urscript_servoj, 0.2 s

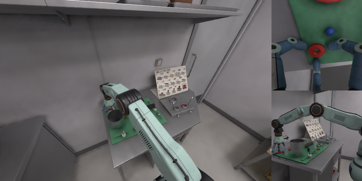R joints -8 57 50 -1 66 -127, 653 89 11, 0 0 -100, -71 71 0, 48, tips 0 -31 133, 28 16 132, -28 16 132. Torso joints 280. Base. Camera 48 167 665, 70 -39 -60, -49 -87 0
servoj([-0.1326, 0.9955, 0.8744, -0.0200, 1.1433, -2.2158])
rq_move(169)
set_thumb([0.000, -0.031, 0.133])
set_index([0.028, 0.016, 0.132])
set_middle([-0.028, 0.016, 0.132])
set_torso([0.280])
set_base([0.000, 0.000, 0.0000])

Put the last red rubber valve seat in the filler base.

servoj([-0.1315, 1.0027, 0.8678, -0.0199, 1.1421, -2.2168])
set_thumb([0.000, -0.032, 0.132])
